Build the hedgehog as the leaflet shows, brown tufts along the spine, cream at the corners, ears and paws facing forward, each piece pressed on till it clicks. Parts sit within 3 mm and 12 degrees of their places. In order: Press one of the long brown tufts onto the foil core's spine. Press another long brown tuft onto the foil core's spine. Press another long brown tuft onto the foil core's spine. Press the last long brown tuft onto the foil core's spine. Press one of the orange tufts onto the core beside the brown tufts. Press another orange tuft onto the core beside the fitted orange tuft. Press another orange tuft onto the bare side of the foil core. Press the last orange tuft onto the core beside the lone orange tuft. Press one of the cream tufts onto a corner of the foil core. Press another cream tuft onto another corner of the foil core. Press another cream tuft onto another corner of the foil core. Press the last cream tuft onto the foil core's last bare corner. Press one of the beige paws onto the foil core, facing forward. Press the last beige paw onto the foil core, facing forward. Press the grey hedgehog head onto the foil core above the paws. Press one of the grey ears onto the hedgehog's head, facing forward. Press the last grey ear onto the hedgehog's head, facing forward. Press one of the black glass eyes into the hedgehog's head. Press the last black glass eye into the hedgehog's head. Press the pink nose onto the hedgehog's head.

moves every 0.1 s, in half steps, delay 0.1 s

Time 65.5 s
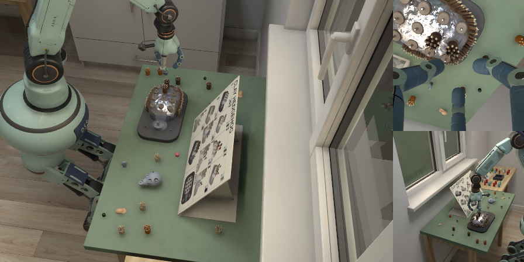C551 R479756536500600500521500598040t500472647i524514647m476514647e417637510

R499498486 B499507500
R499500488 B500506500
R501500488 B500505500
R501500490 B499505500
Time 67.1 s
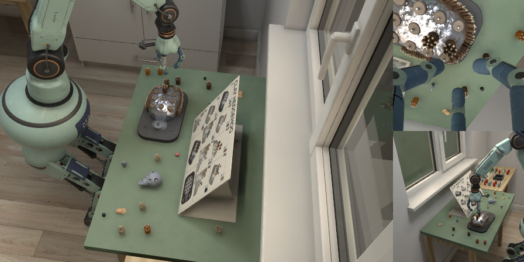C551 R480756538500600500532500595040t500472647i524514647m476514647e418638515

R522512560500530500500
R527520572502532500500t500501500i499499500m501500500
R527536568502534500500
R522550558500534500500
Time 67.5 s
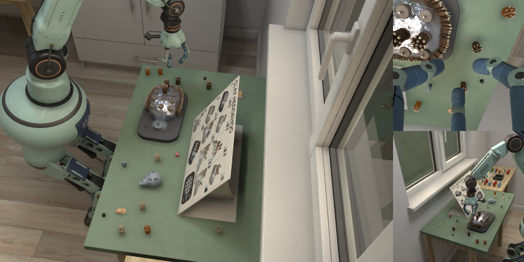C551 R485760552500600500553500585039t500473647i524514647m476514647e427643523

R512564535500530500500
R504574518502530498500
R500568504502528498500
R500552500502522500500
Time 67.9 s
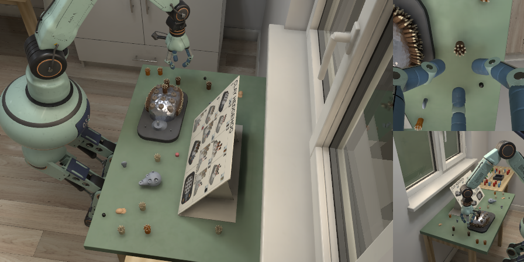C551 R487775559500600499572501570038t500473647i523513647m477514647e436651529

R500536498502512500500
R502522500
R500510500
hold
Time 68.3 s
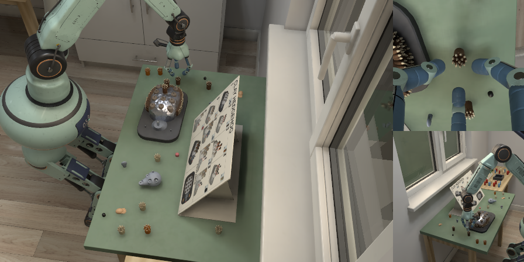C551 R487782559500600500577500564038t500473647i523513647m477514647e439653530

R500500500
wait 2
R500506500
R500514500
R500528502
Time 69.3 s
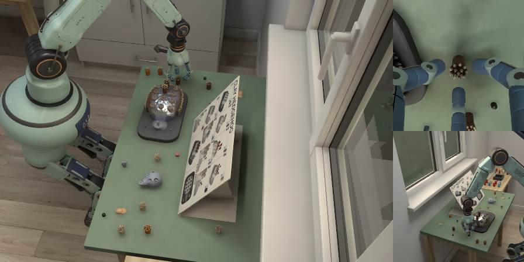C551 R487792559500600499577500564038t500473647i523513647m477514647e444660533

R500518500
R500508500
hold
hold
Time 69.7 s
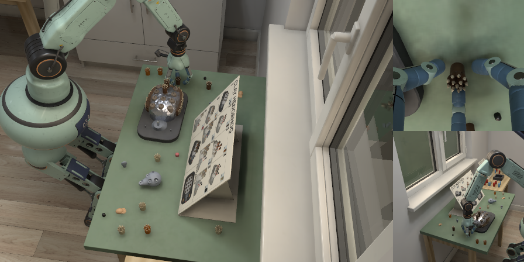C551 R488795559500600500577500563038t500473647i523513647m477514647e446661533

Rt500505500i495497500m505497500
hold
Rt500506500i495497500m505497500
Rt500505500i494497500m505497500
Rt500505500i495497500m505497500
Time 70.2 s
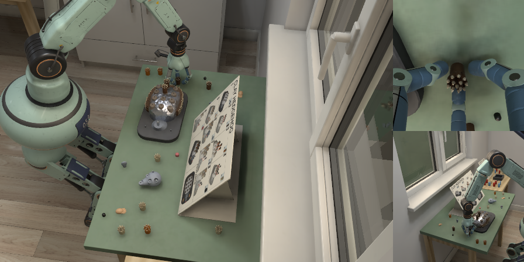C551 R487795559500600500577500563026t500479647i518510647m482511647e445661533

Rt500505500i494497500m505497500
Rt500505500i494497500m505497500
Rt500501499i498499499m505497499
Rt500505498i493496496m506496497
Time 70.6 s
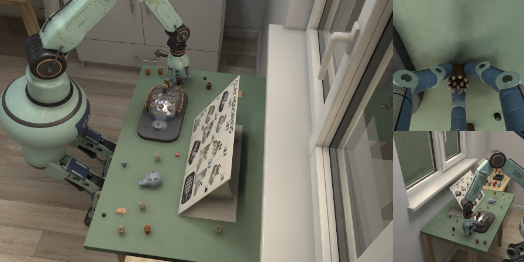C551 R487795559500600500577500563016t500484647i514508648m486508648e445661533

Rt500512494i484491490m515491491
Rt500515492i481489488m517490488
Rt500514493m517491489
hold
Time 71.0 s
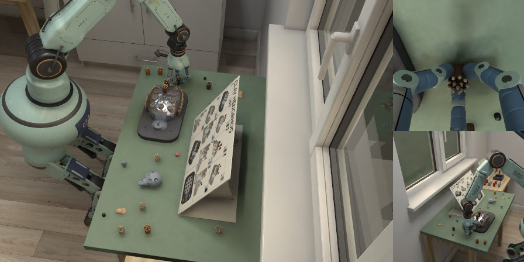C551 R487795559500600500577500563013t500485646i513507647m487507646e445661533

R500496500
R500488500m516490490
R500476500
R500460500
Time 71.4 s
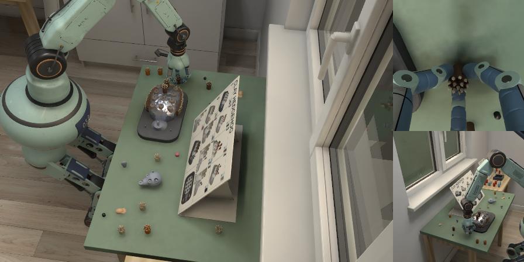C551 R487793559500600500577500563013t500485646i513507647m487507646e444659533

R498444500500496500500
R498430500500492500500
R496420500500488500500
R498414500500482500500t500514493m517490489
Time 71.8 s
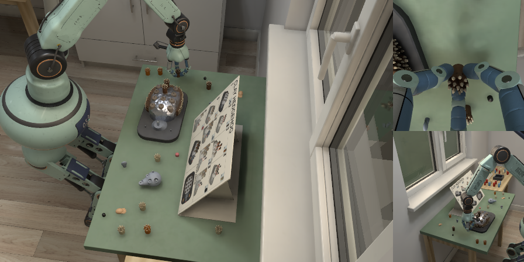C551 R487780559500600500575500567013t500485646i513507647m487507646e436651529

R498416496500478502500t500516491i479488486m520489487
R497416488500476502500t500518490i477486484m522487485
R493430469498474500500t500519490i476486483m523487484
R486450445498474500500t500518490
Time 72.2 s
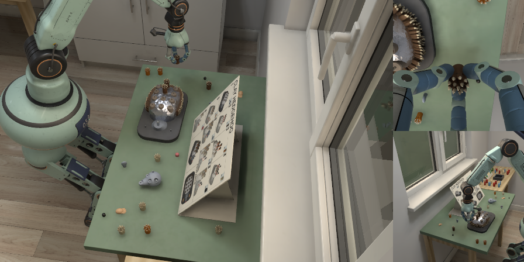C551 R486761557501600500562500578013t500485646i513507646m488508646e426643523

R481468430500474502500
R480486422500472502500t500513494i482490489m516490490
R480498420500472500500t500515493i480489488m518489489
R476502420498474500500t500517491i478487485m521488486
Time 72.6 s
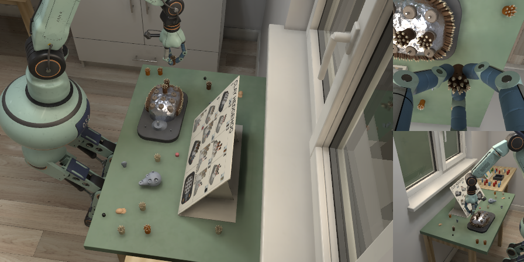C551 R482756542500600501544499590013t500485646i513507646m487507646e419638515

R476502420498476500500t500519489i476486483m523487484
R476504418498476500500i476486484
R479518426498480500500t500518490
R482536436498486500500
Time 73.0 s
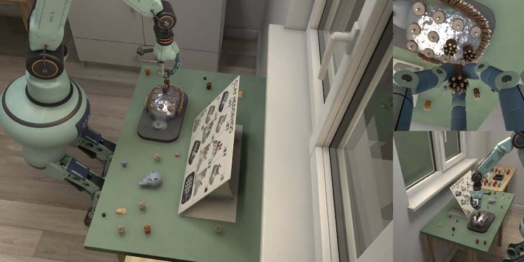C551 R477757524501600501527499596013t500486646i512507646m488508646e414635510

R485550453498490502500
R492552479
R498544496
R500528500t500516492i479488486m520488487
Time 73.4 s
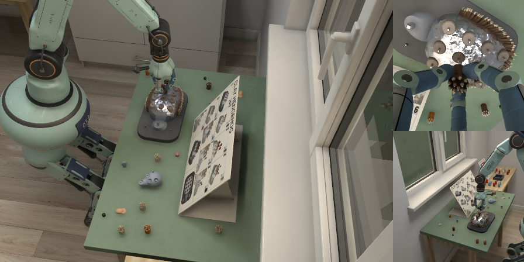C551 R474767516499600500521500598013t500486646i512507646m488508646e420638509

R500516500t500513494i483490490m516490490
hold
hold
hold
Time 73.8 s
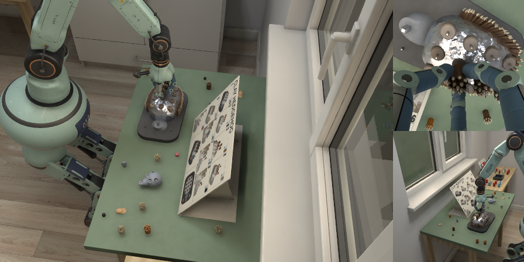C551 R474770516500600500521500598013t500485646i513507647m487507646e421639510

R502500500
R502500502
R502502502
R500504502
R500504500
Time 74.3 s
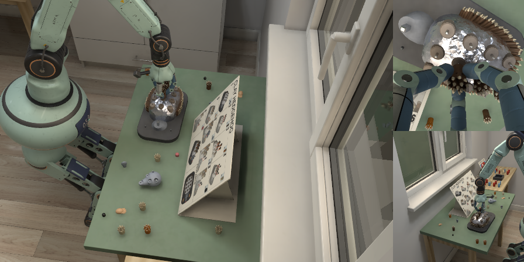C551 R475770516500600500521500598013t500485646i513507647m487507646e422639510

R500506500
R500508500
R500508500t500514492i481490488m517489489
R502506500t500514493i482491490m516490490
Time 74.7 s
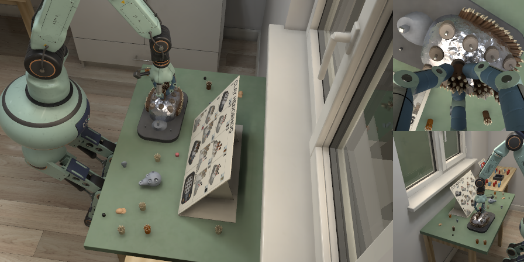C551 R475772516499600500521500598013t500485646i513507647m488507646e423640510

R502506500
R502506500
R502506500t500515492i480489487m518489488
R502506500t500517491i478488485m520487486
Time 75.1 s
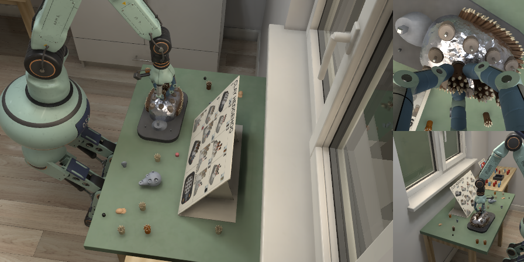C551 R475773516499600500521500598013t500485646i513507647m488508646e424640510

R502508502t500519490i476487484m522486485
R502500500
hold
hold
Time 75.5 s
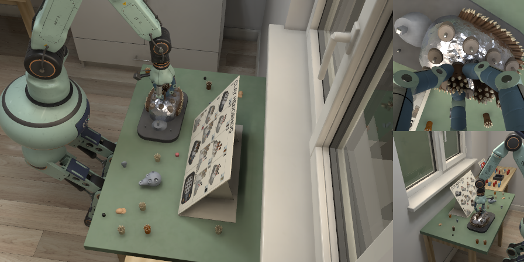C551 R475773516499600500521500598013t500485646i513507646m488507646e424640510

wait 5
R502498500
hold
R500500500
R502500500
hold
hold
hold
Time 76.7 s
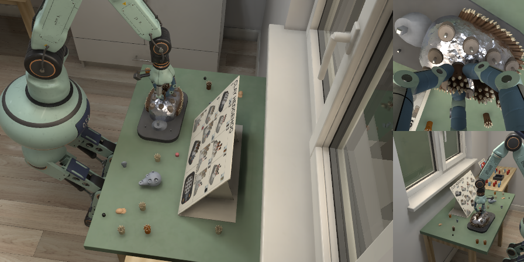C551 R475773516499600500521500598014t500485647i513507647m488508646e424640510

hold
Rt500517491i478489486m520487487
R504500500t500508497i489495495m509494495
Rt500499500i501500500m499500500
Rt500498500i502501500m498501500
Rt500496500i503502500m496502500
Rt500491499i507505499m492505500
Rt500492500i507506499m493504500
Rt500496500i505504499
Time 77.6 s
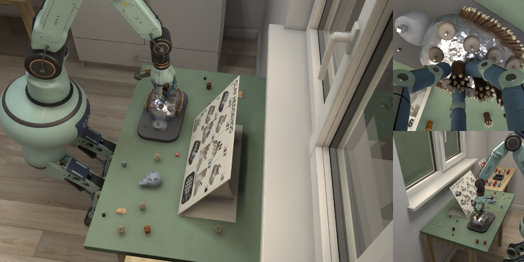C551 R475773516500600500521500598027t500477646i519510646m482511646e424640510

Ri502501500
R498494500
R498486500
R500472500
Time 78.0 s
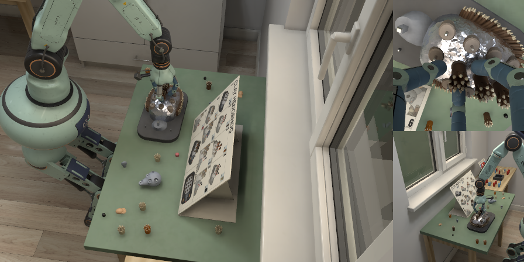C551 R475772516500600500521500598034t500475646i522513646m479513646e423640510

R502456502
R511442511
R529436525
R548454539
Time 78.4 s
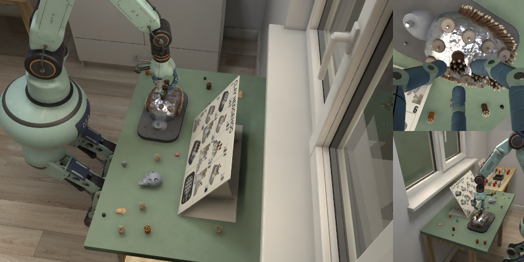C551 R477761518500600500521500598034t500475646i522513646m479513646e416636510

R563480552t500499500m499500500
R572500559
R572506561
R572508561502500498500
